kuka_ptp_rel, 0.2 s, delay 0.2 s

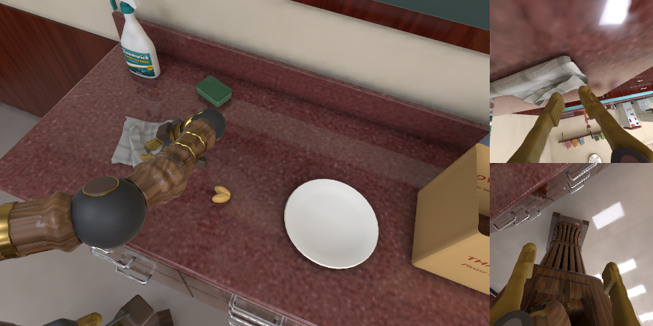R joints 154 2 58 113 -29 -58 71, 299 19 1143, 0 -1 -100, 0 -100 1, 100. L joints 90 -14 -63 65 31 -81 115, 427 454 932, -64 38 -67, -51 -86 0, 24. Torso joints 442. Camera 443 -20 1574, 25 47 -85, 92 -39 6

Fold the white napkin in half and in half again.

R: PTP_REL {A1 0.12, A2 0.14, A3 0.09, A4 -0.06, A5 0.09, A6 -0.23, A7 -0.05}
L: PTP_REL {A1 4.16, A2 1.57, A3 2.07, A4 6.16, A5 4.53, A6 6.62, A7 -6.31}
SET_torso({t1 -1.5})
